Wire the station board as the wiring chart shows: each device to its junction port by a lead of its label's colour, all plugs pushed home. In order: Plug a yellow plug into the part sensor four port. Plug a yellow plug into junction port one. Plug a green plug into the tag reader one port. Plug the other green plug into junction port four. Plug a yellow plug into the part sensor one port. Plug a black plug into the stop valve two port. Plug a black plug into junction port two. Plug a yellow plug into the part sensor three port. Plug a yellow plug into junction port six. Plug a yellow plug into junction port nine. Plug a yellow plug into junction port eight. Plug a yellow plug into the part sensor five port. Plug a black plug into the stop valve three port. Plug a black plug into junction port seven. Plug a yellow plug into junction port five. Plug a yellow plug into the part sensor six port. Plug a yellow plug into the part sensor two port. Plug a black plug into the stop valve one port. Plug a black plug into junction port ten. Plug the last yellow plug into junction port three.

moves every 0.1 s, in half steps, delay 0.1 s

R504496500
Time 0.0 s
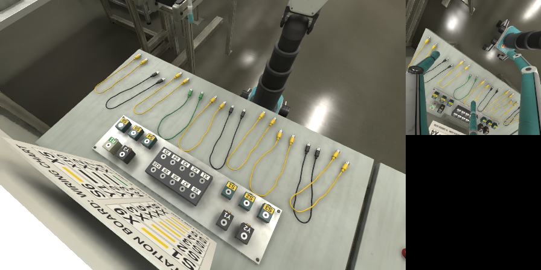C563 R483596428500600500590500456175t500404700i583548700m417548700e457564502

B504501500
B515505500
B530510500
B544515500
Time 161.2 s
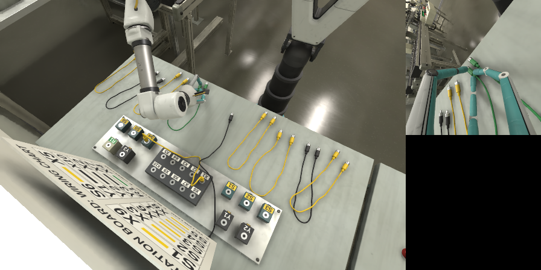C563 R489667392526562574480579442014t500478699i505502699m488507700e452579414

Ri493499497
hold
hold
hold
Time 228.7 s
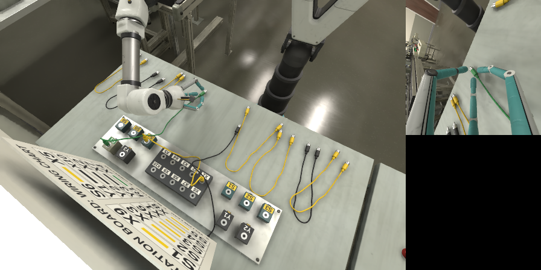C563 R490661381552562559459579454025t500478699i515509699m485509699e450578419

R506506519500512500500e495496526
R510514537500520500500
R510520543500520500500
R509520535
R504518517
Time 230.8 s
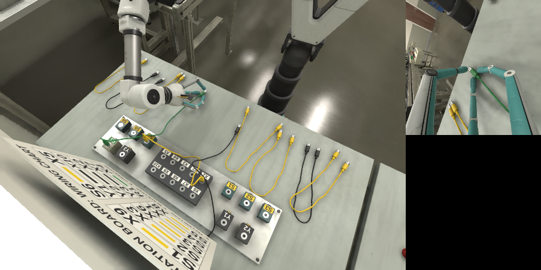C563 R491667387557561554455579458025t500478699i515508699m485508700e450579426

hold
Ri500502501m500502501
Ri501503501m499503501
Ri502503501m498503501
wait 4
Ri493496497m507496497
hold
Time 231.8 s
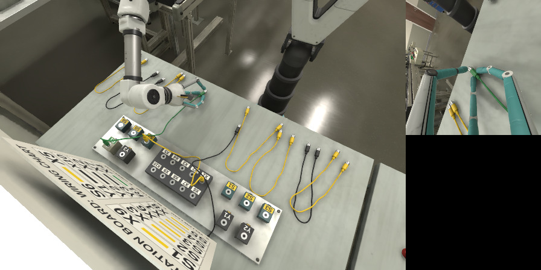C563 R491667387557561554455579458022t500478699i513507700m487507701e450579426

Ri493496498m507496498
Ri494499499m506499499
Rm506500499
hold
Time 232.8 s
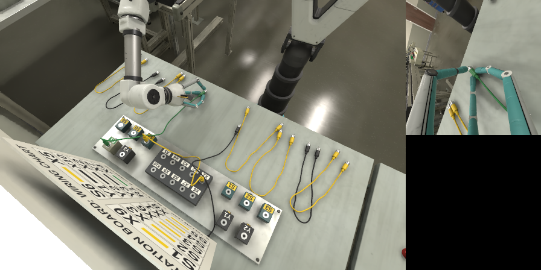C563 R491667387557561554455579458019t500478699i512505700m488505700e450579426

Ri490501497m510501497
hold
Ri492499498m509500498
hold
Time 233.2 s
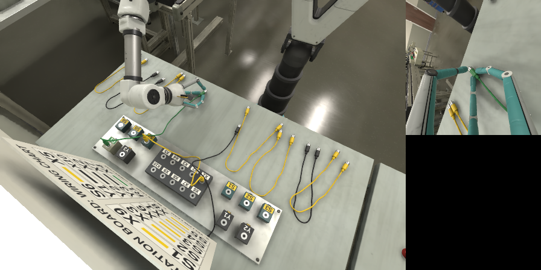C563 R491667387557561554455579458019t500478699i511506700m489506700e450579426

hold
hold
R500486496498500502500
R499472490493502505500
R496454478486502515500
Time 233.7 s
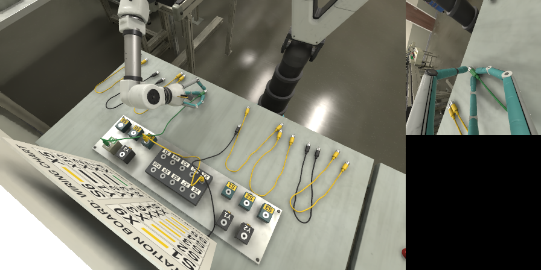C563 R491667387557562554455579458020t500478699i511506700m489507700e450578426

R495442467479502524500
R494436455475502532500
R495438449472502533500
R494444445472502533500
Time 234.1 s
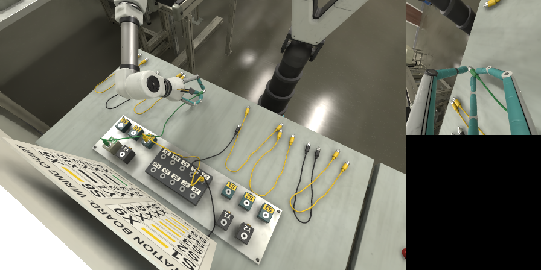C563 R489660381550573547446568451020t500478699i511506700m489507700e449573430

R492450443472502533500
R492454441472504533500e498462504
R494456439472504533500e500464500
R494458439472502533500
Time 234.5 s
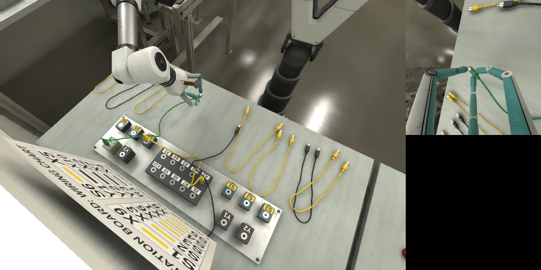C563 R487652370535588533434548442020t500478699i511506700m489507700e448567432

R494462437472502533500
R494470437472502535500
R495472435472504535500
R497474433472502535500
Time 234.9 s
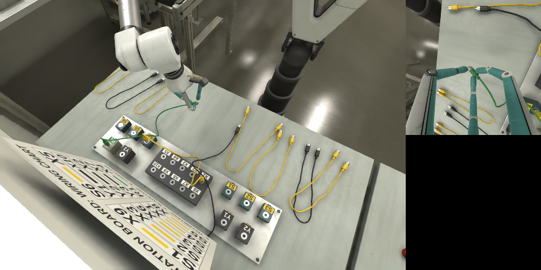C563 R484647359517597518426524438020t500478699i511507700m489507700e448562430

R497474433472502533500
R493476433470502533500
R489478433470502533500
R489484433470502535500e505482468
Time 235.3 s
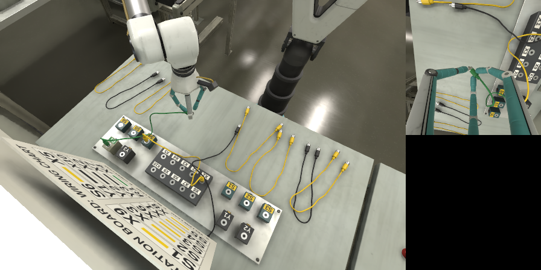C563 R481643346497600501422498437020t500478699i511507700m489507700e449559426

R491488431472502535500e506482462
R493494431472504533500e508486457
R491498433472504533500
R489502433472502533500
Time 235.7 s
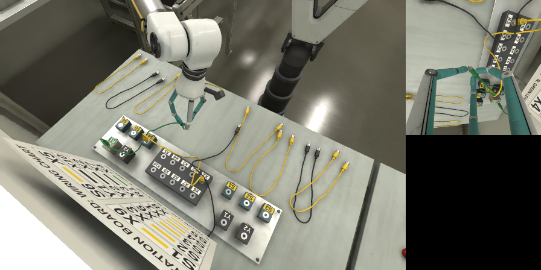C563 R478641333477596485424473441020t500478699i511506700m489507700e450555418

R487506430470502535500
R487512430470502535500
R485520434472502533500
R482528440481502524500
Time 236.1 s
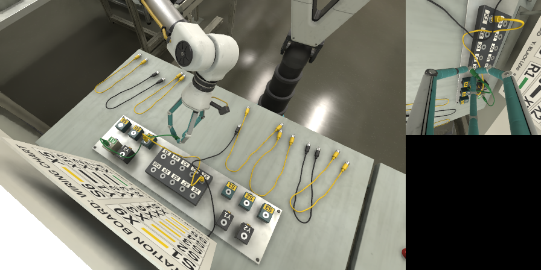C563 R474642320459586471431449448019t500478699i511506700m489507700e452555409

R481536448
R484534460
R488528475
R493516487
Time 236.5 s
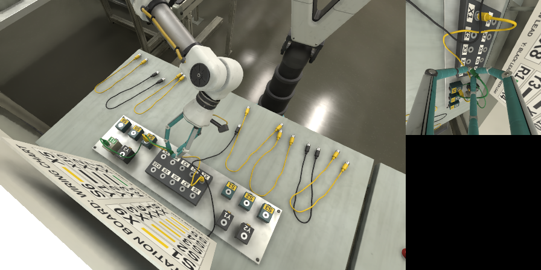C563 R470647310450579465436439453019t500478699i511506700m489507700e454559401

R499510494
hold
R502500498
hold
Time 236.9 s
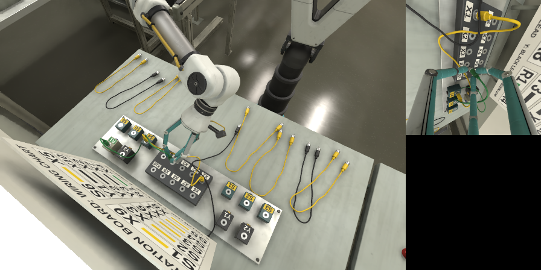C563 R469650308450579464436438453019t500478699i511506700m489507700e455560400

hold
R504498500498500500500
R504502500
R504504502498502498500
R504506502
R504506500
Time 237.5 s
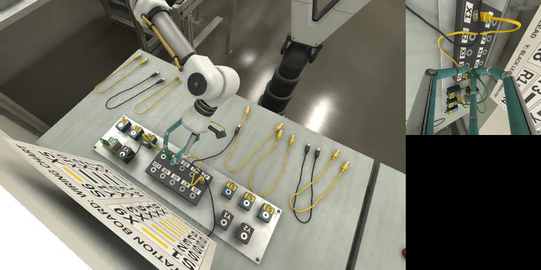C563 R469650308450579464436438454019t500478699i511506700m489507700e455560400

hold
R502504500
R502502500
R502502500
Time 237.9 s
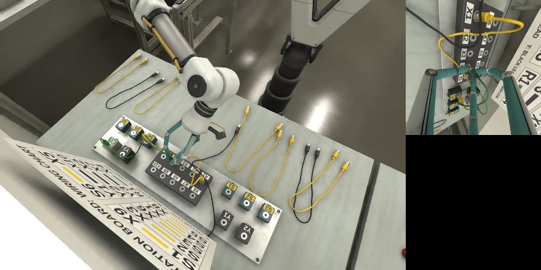C563 R469651308450579464435439455019t500478699i511506700m489507700e455561400

R504502500
hold
R504502502
hold
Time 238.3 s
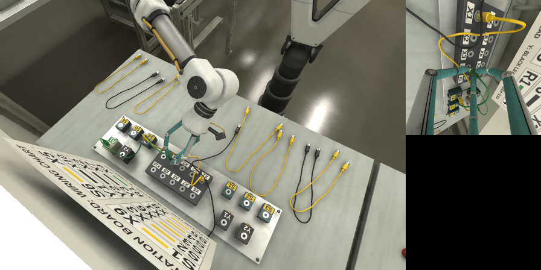C563 R469652308450579464435439455020t500478699i511506700m489507700e455561399

R502504502
R502504500
R502504500
R504504500
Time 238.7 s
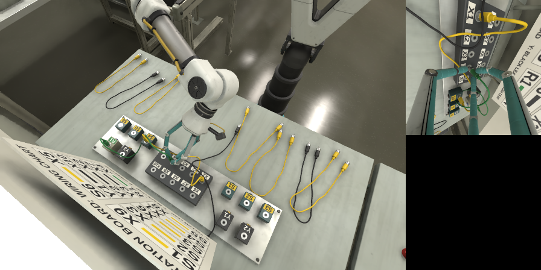C563 R469653308450579464435439455020t500478699i511507700m489507700e455562399

R502498500
hold
hold
hold
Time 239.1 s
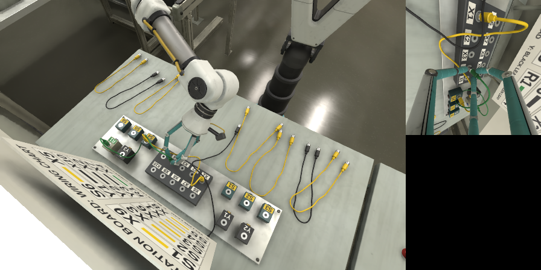C563 R469653308450579464435439455020t500478699i511507700m489508700e455562399

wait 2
Rt500505500i504502499m496501499
Rm495501499
R502494500505500494500i505502499m495502499
R500488500509500489500i502501500m498501500
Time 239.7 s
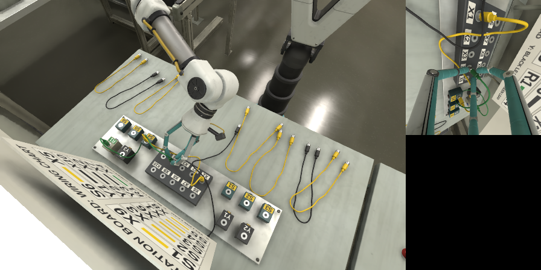C563 R469653308450579464435439455021t500482699i514508699m486508700e455562399

R496482498516500480500
R494480495521500472500i499500500m501500500
R493480493524500466500
R491480493526500464500
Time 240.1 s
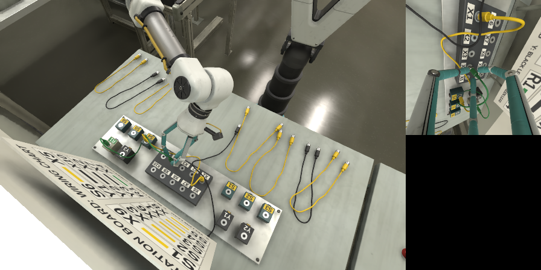C563 R469652308458586471430449450023t500483699i516509699m484509699e454561401

R489480493526500462500
R489482493526500462500
R491484491524500464500
R491488491524500466500
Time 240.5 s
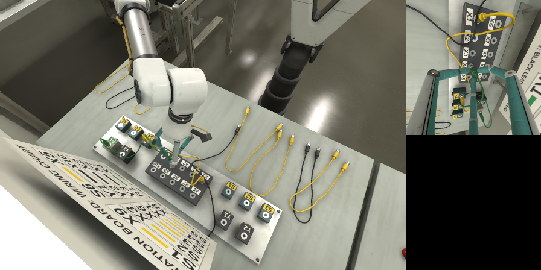C563 R468649308478596485421473444023t500483699i515509699m485509699e454561401

R493492491521498472500
R495494493516498478500
R500496496510500485500
R502496500
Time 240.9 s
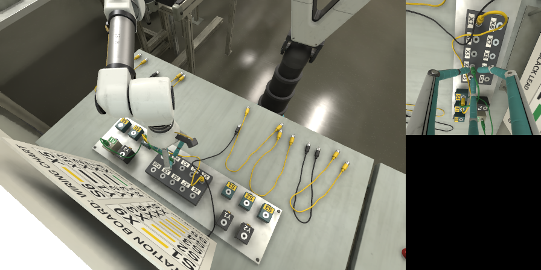C563 R467648307496600498419495442023t500483699i515509699m485509699e456563396

hold
R502498502500500500500
hold
hold
hold
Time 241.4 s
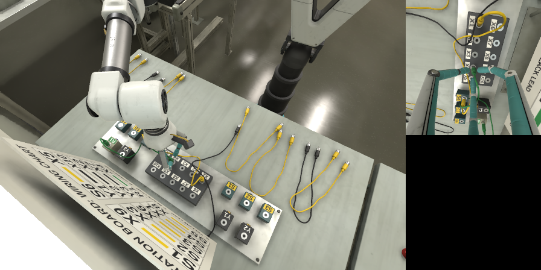C563 R467648307499600500419499442023t500483699i515509699m485509699e456564395

Rt500502500i498499500m502499500
Rt500504500i496498500m504497500
hold
Rt500504500i497498500m504498500
Rt500504500i497498500m504498500
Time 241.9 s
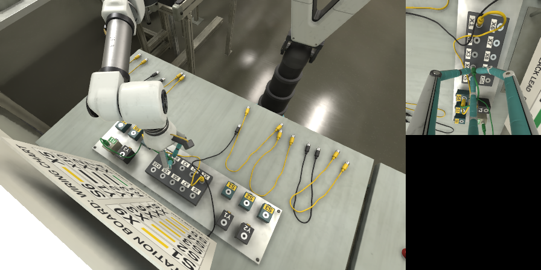C563 R467648307499600500419499442014t500487699i512507699m488506699e456564395

Rt500504500i497498500m504498500
Rt500504500i497498500m504498500
Rt500504500i496498500m504498500
Rt500504500i500501500m500500499
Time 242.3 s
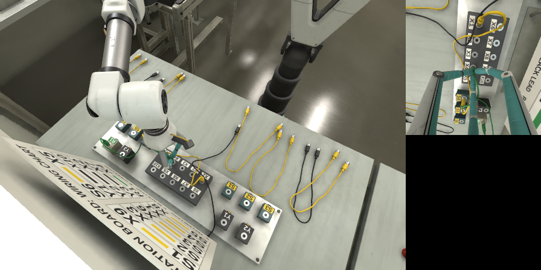C563 R467648307499600500419499442006t500492699i509505700m492505700e456564395

Rt500502499i496498498m505497498
Rt500508497i487493495m513492495
Rt500514494i480488491m521488491
Rt500516494i478487491m522488490
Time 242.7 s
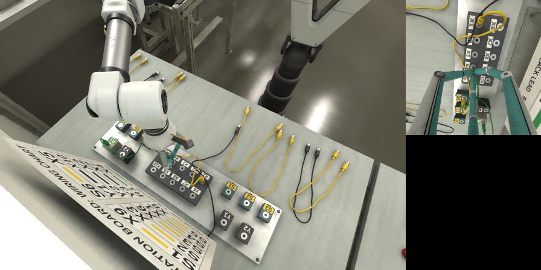C563 R467648307499600500419499442003t500494699i508505699m493503699e456564395

R504498500t500515494i479488490
R504500500
R504502500
R502506502
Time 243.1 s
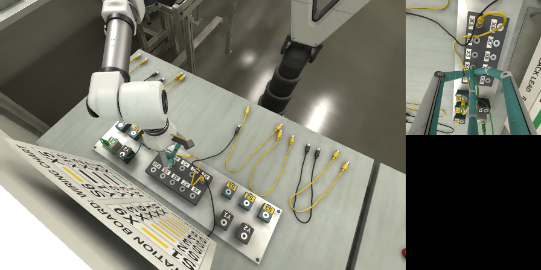C563 R467649307499600500419499442001t500495698i508505699m493501699e457564395

R502508502
R502510502
R504510502
R504510500
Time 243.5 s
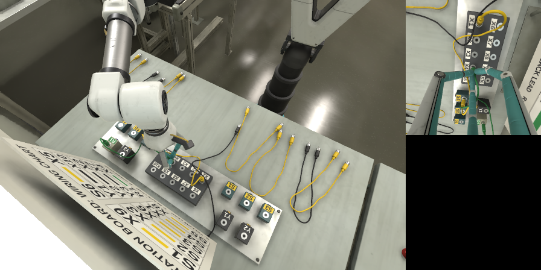C563 R467649307499600499419499442001t500495698i508505699m493501699e456564395

R506512501
R504514500
R504516502
R504518502
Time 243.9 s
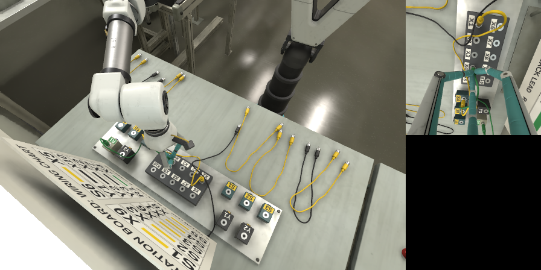C563 R467649307499600499419499442001t500495698i508504699m493501699e457564395

R504520502
R502498500500500500500
R504498500
hold
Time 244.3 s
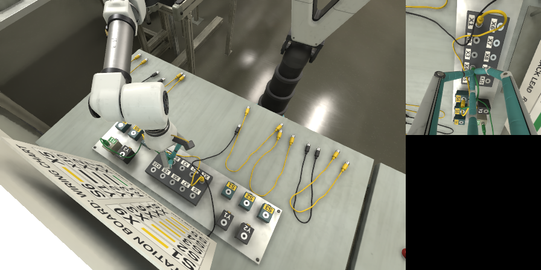C563 R467649307499600499419498442001t500495698i508504699m493501699e457564395

hold
hold
hold
R504500504502500498500
R503502506
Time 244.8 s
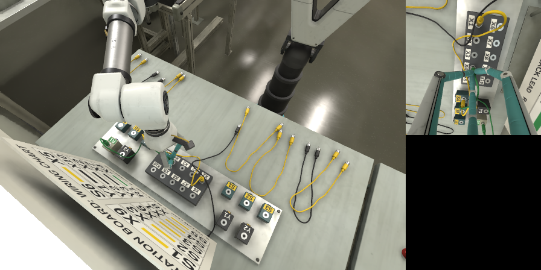C563 R467649307499600499419498442001t500495698i508504699m493501699e457564395

R503506506
R503508506
R504512504
R504514504
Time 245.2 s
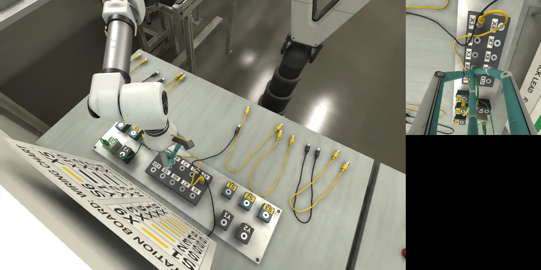C563 R467649307499600500419499442001t500495698i508505699m493502699e456564395

R504516502
R504518502
R502516502
R502514502
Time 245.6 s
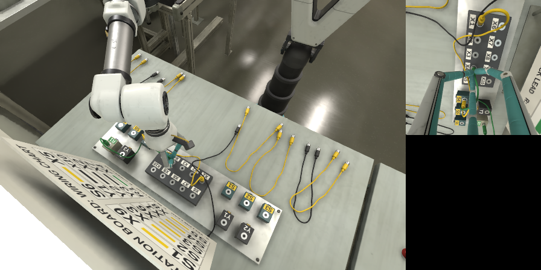C563 R468650307499600500418499442001t500495698i508505699m493501698e456565395

hold
hold
R504510502
R502508502
R502504502
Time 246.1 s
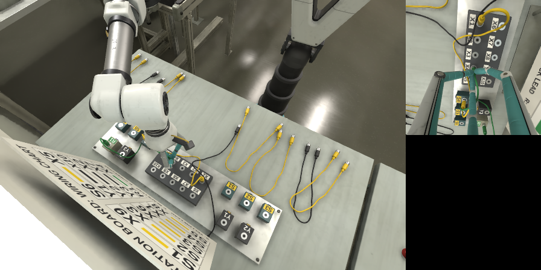C563 R467650307499600499418499442001t500495698i508504699m493501698e457565395

R502502502
R502500502
R502498502
hold
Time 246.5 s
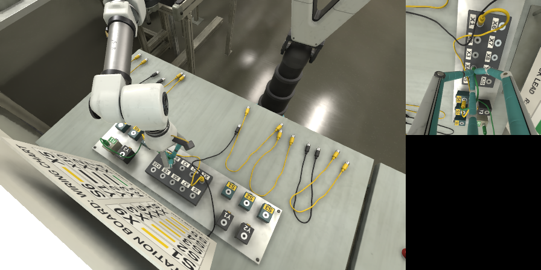C563 R467650307499600500419499442001t500495698i508504699m493501698e457565395

hold
Rt500512495i482489492m518496493
Rt500497501i497500499m507501498
Rt500494501i506505502m496507501
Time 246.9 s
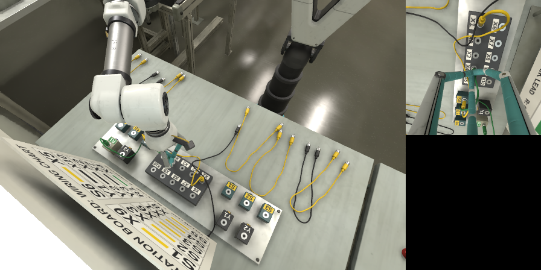C563 R468650307500600500419500442000t500497698i504501697m495498698e457565395

Rt500494501
Rt500494500i506507502m496507501
Rt500494500i505508501m496509501
Rt500493500i504507500m497509500
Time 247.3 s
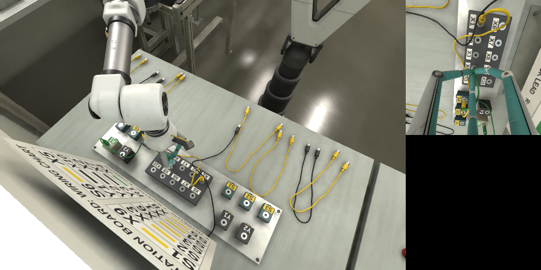C563 R467650308500600500419500442009t500490699i511505699m491503699e456565395

Rt500492501i505503500m494505501
Rt500493501i502499500m495501501
Ri501497500m497499501
Rm499499500
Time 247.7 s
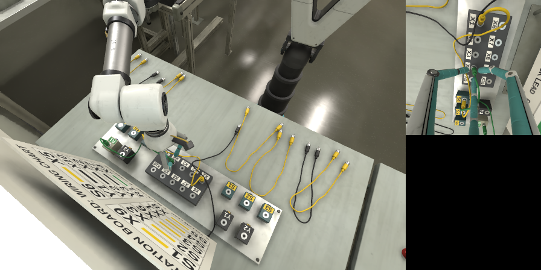C563 R467651307500600500419500442025t500480699i516511699m486510699e456565395

hold
hold
R504480502
R508460505
R521428512
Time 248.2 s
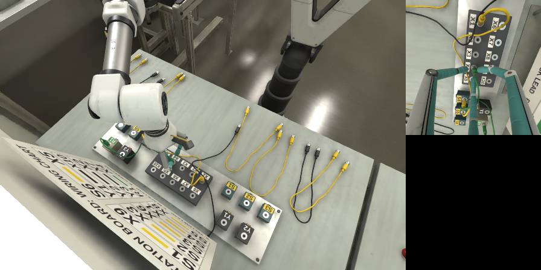C563 R467649308500600500419500442026t500478700i516509699m485509700e456565395

R538408524500498500500
R559404534509492493500
R578418544518486486500
R591442549526482479500
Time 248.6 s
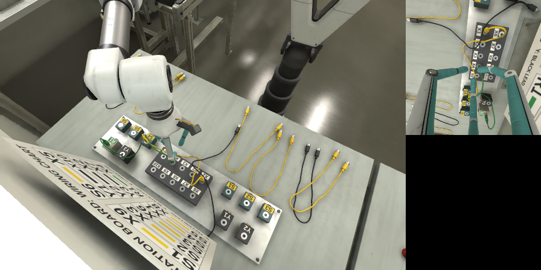C563 R474635312501600502420502440026t500478700i516509699m485509700e455559398

R601462552530480477500
R607482555530478477500e513504469
R609496557530478477500e513512469
R609510557530478477500e515520469
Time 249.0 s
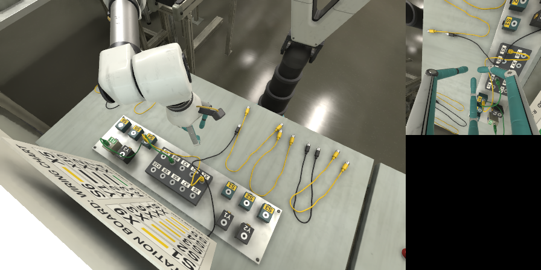C563 R491629322513597519429522433026t500478700i516509699m485509700e457558394

R607522559531480475500e513532467
R605530559531480475500
R602542563531480475500
R598546562530478477500
